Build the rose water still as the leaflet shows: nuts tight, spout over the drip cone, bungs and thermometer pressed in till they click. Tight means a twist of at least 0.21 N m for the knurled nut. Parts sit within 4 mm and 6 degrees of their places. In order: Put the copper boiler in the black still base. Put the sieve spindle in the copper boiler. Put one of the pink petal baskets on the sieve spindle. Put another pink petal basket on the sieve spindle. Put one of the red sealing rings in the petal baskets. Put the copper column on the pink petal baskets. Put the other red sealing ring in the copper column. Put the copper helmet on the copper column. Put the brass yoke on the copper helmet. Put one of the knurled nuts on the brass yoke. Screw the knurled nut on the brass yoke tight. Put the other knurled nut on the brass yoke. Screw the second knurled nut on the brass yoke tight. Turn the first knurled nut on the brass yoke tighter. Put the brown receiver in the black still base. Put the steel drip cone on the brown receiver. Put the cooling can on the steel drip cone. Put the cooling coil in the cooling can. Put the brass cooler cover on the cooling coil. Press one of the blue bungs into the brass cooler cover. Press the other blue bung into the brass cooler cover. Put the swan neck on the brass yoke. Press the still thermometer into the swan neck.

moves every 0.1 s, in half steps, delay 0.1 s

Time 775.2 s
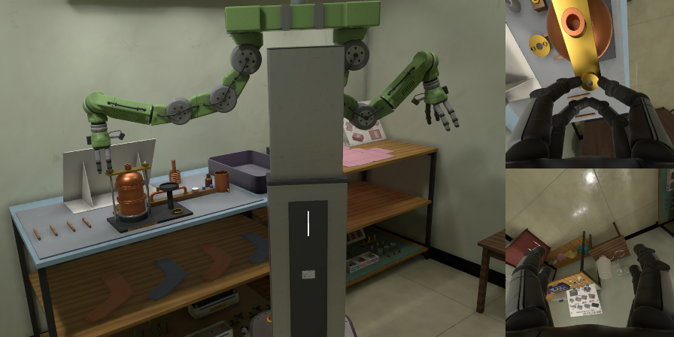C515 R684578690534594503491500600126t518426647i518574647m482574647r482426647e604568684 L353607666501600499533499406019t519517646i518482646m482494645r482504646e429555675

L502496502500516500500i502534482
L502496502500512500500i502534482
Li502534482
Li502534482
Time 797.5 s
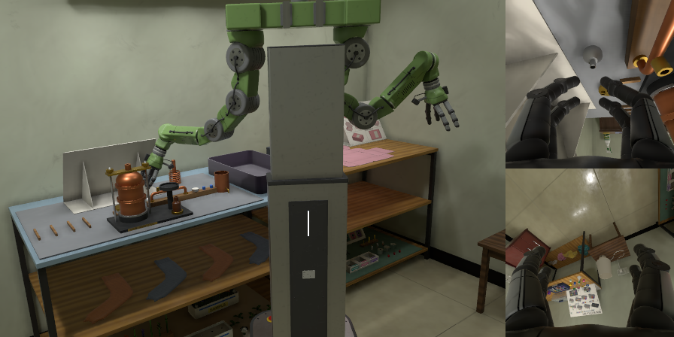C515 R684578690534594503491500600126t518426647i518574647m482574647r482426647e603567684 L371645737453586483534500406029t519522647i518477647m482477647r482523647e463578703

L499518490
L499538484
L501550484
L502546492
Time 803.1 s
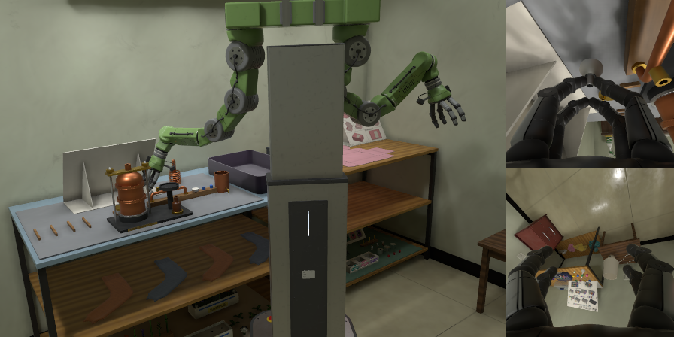C515 R693577691541589478483530594107t518438647i518561647m482561647r482438647e608565687 L374646738454588484530498405006t518511647i518489647m482493646r482505646e464579703

R540452542421482485500t500505500i500489500m500489500r500511500 L613452557489530481500
R523444551419486485500t500506500i500489500m500489500r500511500 L611450557489532479500
R506434560419488485500t500507500i500489500m500489500r500511500 L609450559489532479500
R496430568421488487500t500508500i500489500m500489500r500511500 L608450563491532479500
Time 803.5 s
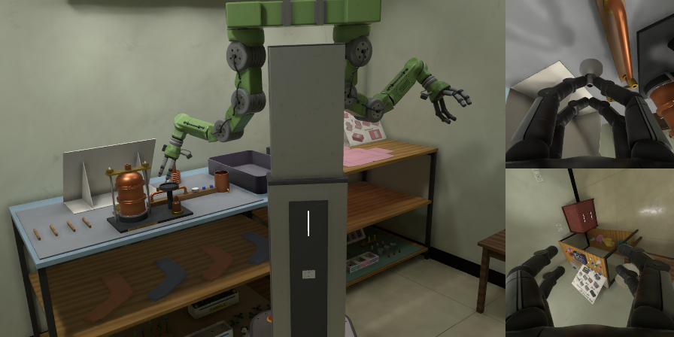C515 R703567699553561441479576561087t518446647i518548647m482548647r482452647e612563697 L395636749461591486510489401006t518511647i518489647m482493646r482505646e473579702

R485426577421490487500t500509500i500490500m500490500r500510500 L608450563491532479500
R475424585421492485500t500509500i500495500m500495500r500505500 L609448559493532480500
R458428592423494483500t500509500i500496500m500496500r500504500 L611450551493532482500
R446434593425496481500t500504500 L614452545493530482500
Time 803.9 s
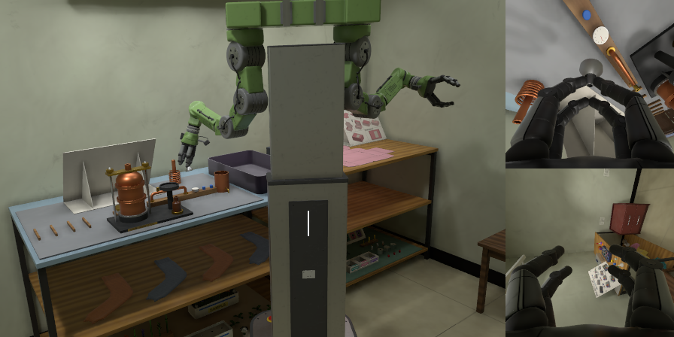C515 R700551715562516423485598509065t518456647i518537647m482537647r482463647e613561707 L418626762471595489485484402006t518511647i518489647m482493646r482505646e478576704

R438442596429496480500t500505500 L614454543493530482500
R436448600433496480500t500502499i500497499m500497499r500503499 L612456545495530482500
R430456602437498480500t500508499i500488498m500488498r500512498 L614454545495528482500
R424464600439498478500t500501500i500498500m500498500r500502500 L616450541495528482500
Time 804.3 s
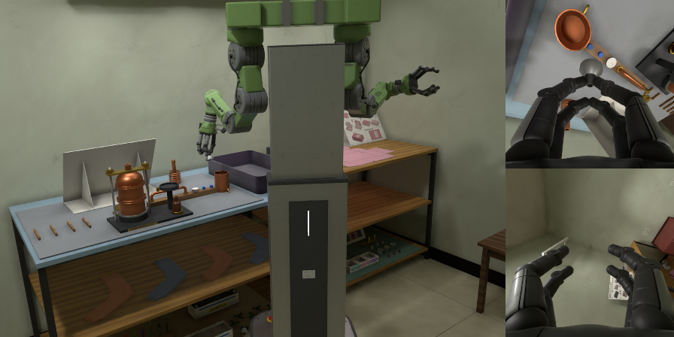C515 R688537736564470429498592460056t518463647i518535647m482535647r482465647e610562713 L441617772479597490463483409006t518511647i518489647m482493646r482505646e482572707

R416476597441498476500t500501500i500503500m500503500r500497500 L620450537497528482500
R412484597443498477500 L624452531497528484500
R408494595447498475500i500504500m500504500r500496500 L626452530497526484500
R406502591449496475500 L622450529499526484500
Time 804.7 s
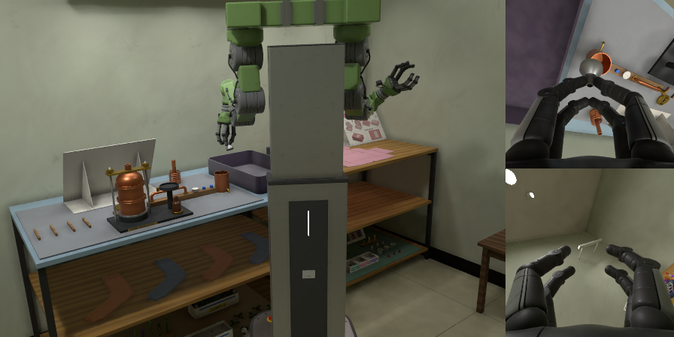C515 R671531757557435450512567427052t518465646i518533646m482533646r482466646e606565717 L466607780488599491444486419006t518511647i518489647m482493646r482505646e487565712

R405514588452496473500 L620452529499526484500
R403524588454496473500 L620456531499526484500
R403530584456496471500 L620454535501526484500
R403534578456496471500 L620448541501528484500
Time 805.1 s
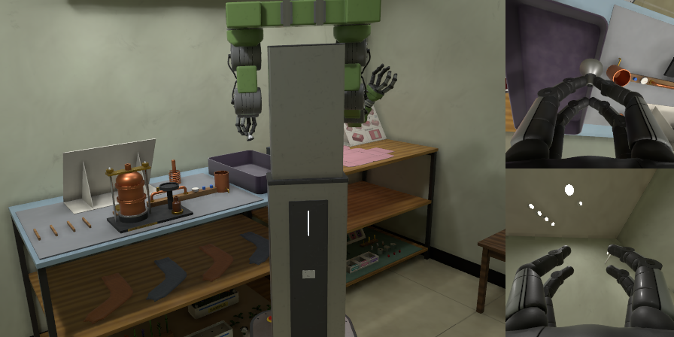C515 R651533777545414477524536410053t518465646i518535646m482535646r482465646e602569719 L491598786497600491429492430006t518511647i518489647m482493646r482505646e493557717

R404542568458494469500 L620444539503528484500
R404550562460494470500 L618446535503526484500
R401558552462494470500 L618448537505526484500
R395564546464492470500 L618450541505526484500
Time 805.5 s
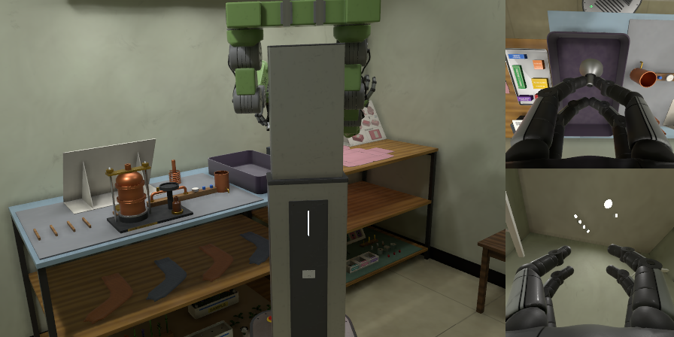C515 R630541794526404506531503405053t518465646i518535646m482535646r482465646e599572720 L516588795505600492416500445006t518511647i518489647m482493646r482505646e500549727

R391572540466490470500e486512497 L617450547507526484500
R392578536466490470500e488510501 L615448549507526484500
R396580528468490470500 L613446547509526485500
R403582518470490468500 L614444543509526487500
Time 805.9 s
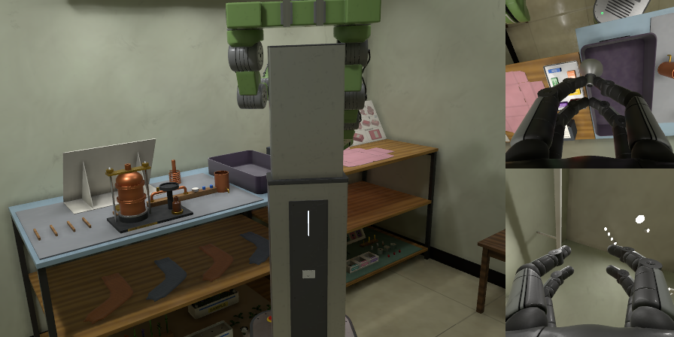C515 R608556803505405530535473410053t518465646i518535646m482535646r482465646e596575719 L540578805513599493408510462006t518511647i518489647m482493646r482505646e510542739

R412582505472490470500 L616446545509526487500
R420580497474490472500 L614450545509524487500
R436568492479490479500 L588460537509518488500
R452550491487492483500 L557472523509512490500
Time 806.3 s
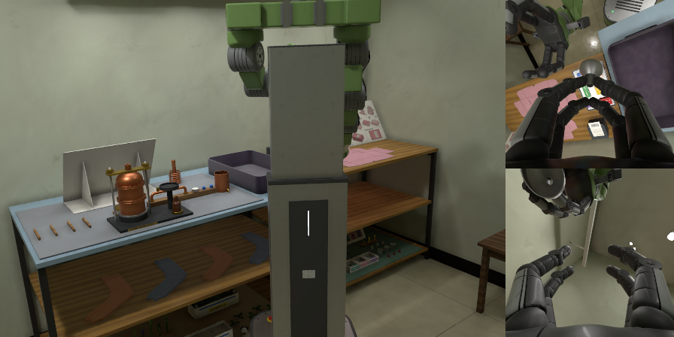C515 R588573807484414548533449420053t518465646i518535646m482535646r482465646e594579716 L564568815520598494404519480006t518511647i518489647m482493646r482505646e522533751

R472528492493496490500 L525484512
L506492502
hold
L496498498502500498500
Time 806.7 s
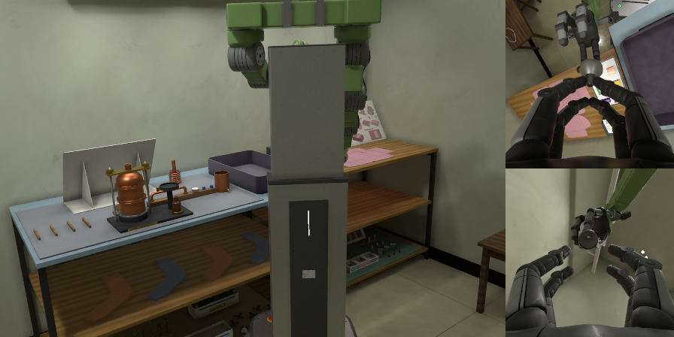C515 R582580806476419553531442425053t518465646i518535646m482535646r482465646e594580714 L572565818524597496404523486006t518511647i518489647m482493646r482505646e526527754

hold
hold
hold
hold
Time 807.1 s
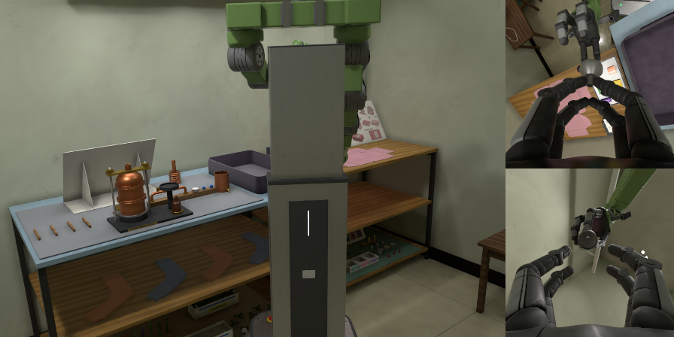C515 R582580806476419553531442425053t518465646i518535646m482535646r482465646e594580714 L572564819524597497404524486006t518511647i518489647m482493646r482505646e526528754

hold
R496496496 L494498494
L492498494
Le494452492
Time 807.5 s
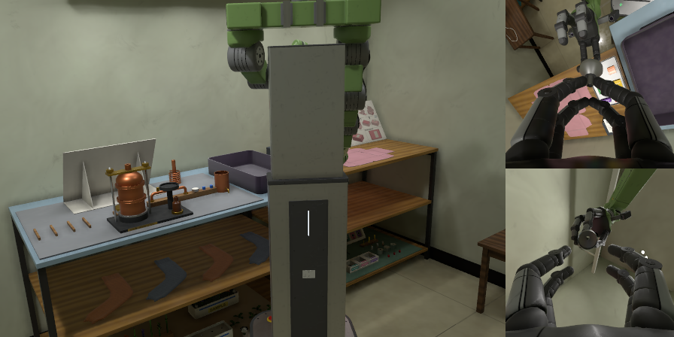C515 R582580806476419553531442425053t518465646i518535646m482535646r482465646e594580714 L572565818524597497404524486006t518511647i518489647m482493646r482505646e526528754

hold
hold
R487482511502500502500
R478466527502502504500
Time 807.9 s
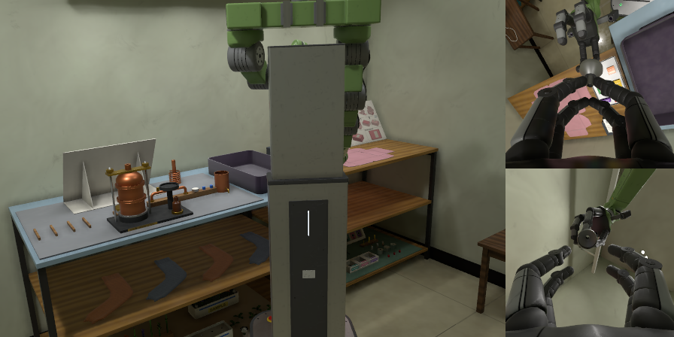C515 R582580806476419553532442425053t518465646i518535646m482535646r482465646e594580714 L572565818524597497404524486006t518511647i518489647m482493646r482505646e526529754

R478458531
R485464521
R493476510
hold
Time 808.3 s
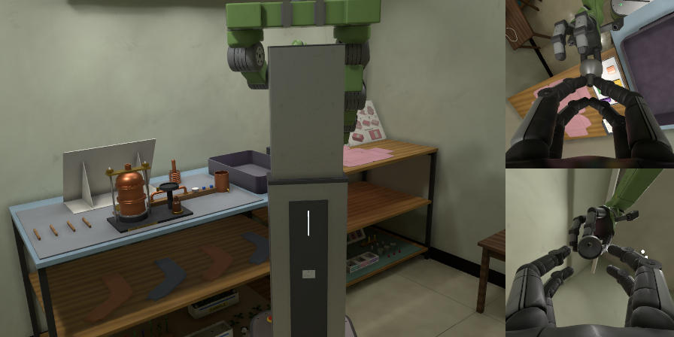C515 R578573812478418552532443424053t518465646i518535646m482535646r482465646e592577717 L572565819524597497404524486006t518511647i518489647m482493646r482505646e526529754

hold
hold
R498498498
hold
Rt500502500i500497500m500497500r500503500
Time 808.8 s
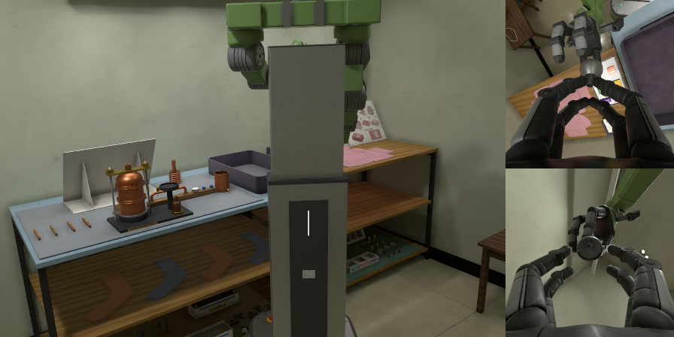C515 R579572812478418553532443424053t518465646i518535646m482535646r482465646e592577717 L572565818524597497404524486006t518511647i518489647m482493646r482505646e526529754

R494498496t500505500i500495500m500495500r500505500
R494498494
R494498494t500505500i500495500m500495500r500505500
Rt500505500i500495500m500495500r500505500
Rt500505500i500495500m500495500r500505500
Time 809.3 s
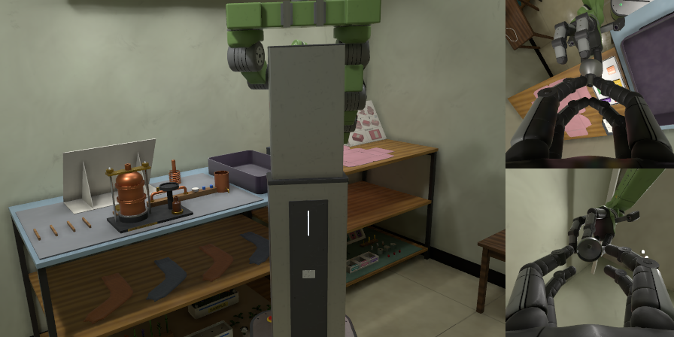C515 R578572811478418553532443424044t518470646i518530646m482530646r482470646e592577716 L572565818524597497404524486006t518511647i518489647m482493646r482505646e526529754

Rt500505500i500495500m500495500r500505500
Rt500504500i500495500m500495500r500505500
Rt500499500i500499500m500495500r500505500
Rt500499500i500501500m500495500r500505500
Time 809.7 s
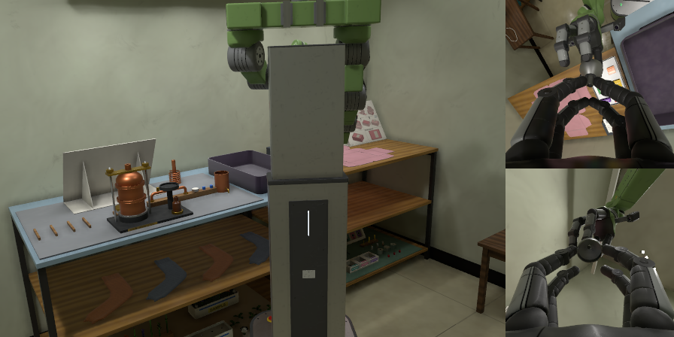C515 R578572811478418553532443424035t518475647i518525647m482524646r482476646e592577716 L572565818524597497404524486006t518511647i518489647m482493646r482505646e526529754

Rm500495500r500504500
Rm500495500r500505500
Rm500495500r500504500
Rm500495500r500504500
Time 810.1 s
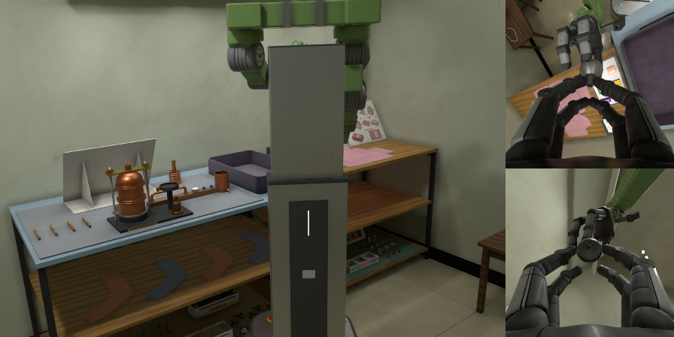C515 R578572811478418553532443424037t518474647i518526647m482519646r482481646e592577716 L572564818524597497404524486006t518511647i518489647m482493646r482505646e526529754

Ri500499500m500495500r500505500
Rm500495500
Rm500495500r500505500
Rm500495500r500505500
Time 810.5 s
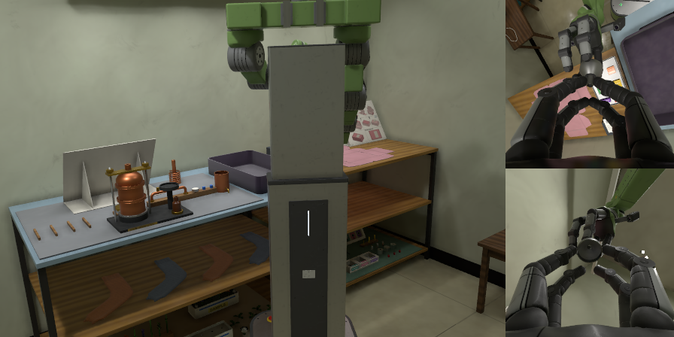C515 R578572811478418553532443424036t518474647i518526647m482513646r482486646e592577716 L572565818524597497404524486006t518511647i518489647m482493646r482505646e526529754

Rm500495500r500505500
Rm500495500r500505500
Rm500495500r500505500
R496498498m500499500r500503500
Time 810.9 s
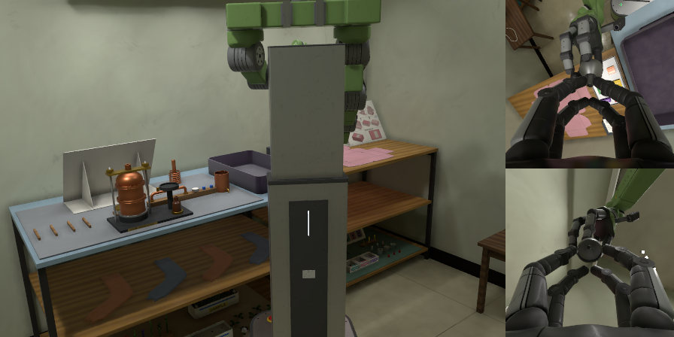C515 R578572811478418553532443424036t518474647i518526647m482507647r482491647e592577716 L572565818524597497404524486006t518511647i518489647m482493646r482505646e526529754

Rt500505499i500493498m500495497r500505497
Rt500509498i500488497m500490495r500510495
Ri500487497m500489495r500510495
hold
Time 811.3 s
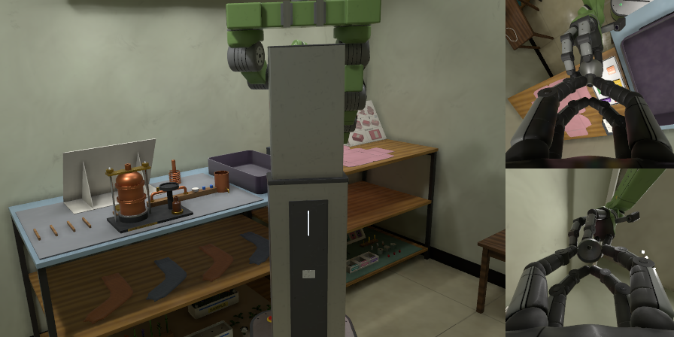C515 R578572811478418553532443424033t518475646i518524646m482506646r482494646e592577716 L572565818524597497404524486006t518511647i518489647m482493646r482505646e526529754

hold
Rt500508498 L498498496t500497499i500505499m500503499r500497499
L498496496t500499500i500501500m500501500r500499500
Lt500501500i500499500m500499500r500501500
Lt500502500i500499500m500498500r500502500
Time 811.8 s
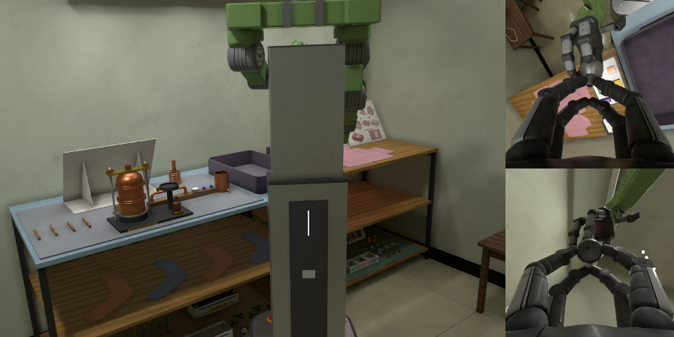C515 R578572811478418553532443424032t518476647i518524647m482505646r482494646e592577716 L572564818524597497404524486007t518512647i518488648m482493646r482506646e526529754

L498498496t500502499i500498499m500498499r500502499
L498496496t500503500i500497500m500497500r500503500
L498478496t500508499i500492499m500490500r500512500
R500496496502500502500 L496456498t500512500i500488500m500485501r500517501
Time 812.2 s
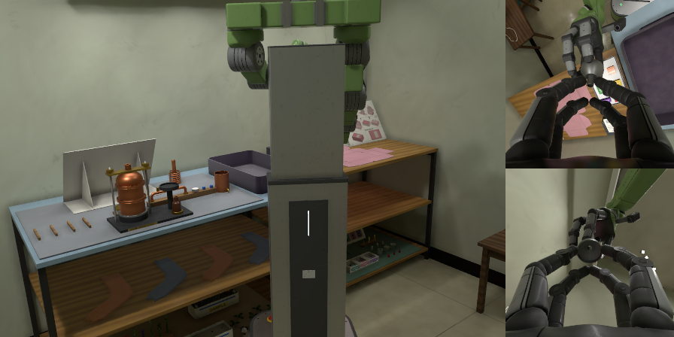C515 R578572811478418553532443424032t518476647i518524647m482505646r482494646e592577716 L572564818524597497404524486012t518514647i518487647m482491646r482508646e526528754

R506480494508504508500 L496426496t500516500i500484500m500481501r500521501
R517462491513510517500 L492412494t500510500i500488500r500515500
R535438484524518532500 L482424493502496504500m500491500
R556422475531524544500e489496511 L468454492504494506500e490460491
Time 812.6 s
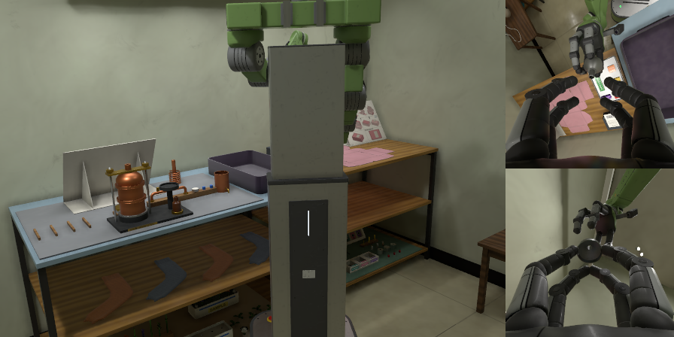C515 R580569811484414549533448421032t518476647i518524647m482505646r482494646e591577717 L572551818525597497404524486042t518530647i518472647m482473647r482528647e526519755

R570420466533530554500e481486513 L450488493506490508500e479486481
R577432459530532560500e487490509 L432514496507488510500e469506474
R577456457524530564500e488496507 L406526498509486513500e460522472
R575480458520528567500 L386526501511486515500e452530471
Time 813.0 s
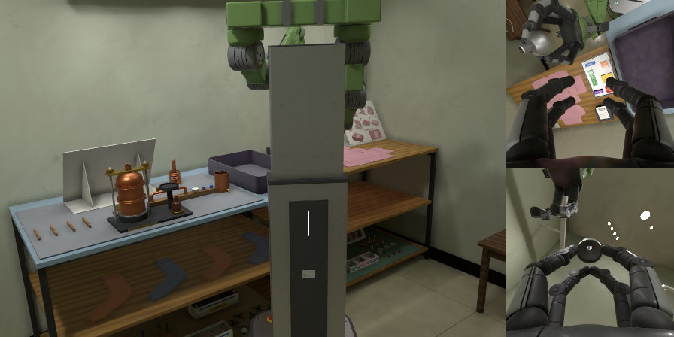C515 R595554805524407529529478407032t518476647i518524647m482505646r482494646e588575718 L563547818519598502404519481045t518531646i518469647m482469647r482531646e522516751

R569502460514528571500e486494507 L372518500513486515500e446530471
R562522464508526573500 L364512500511486515500
R552544465502522572500 L364510498511486513500
R544556467498518574500 L370508498511486513500
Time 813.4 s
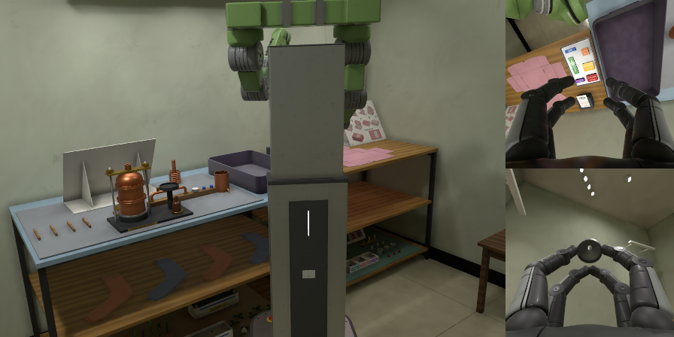C515 R611554797568428512516498401032t518476647i518524647m482505646r482494646e584575717 L537552819509599512405513472045t518531646i518469647m482469647r482531646e511523743

R534570472492514574500 L376512499511486513500
R522580475487512575500 L376510499511486513500
R505590480485506575500 L372512500513488513500
R487594483481502575500 L366512502513488513500
